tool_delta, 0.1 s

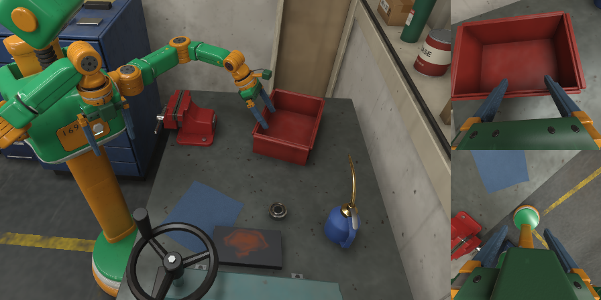R -275 535 550, -1 100 0, -77 0 -64, 80. L 145 688 828, 53 83 -18, -35 2 -94, 80. Camera 771, 0 72 70, 100 0 0

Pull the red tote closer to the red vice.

R500500500500500500500 L470500481499493499500
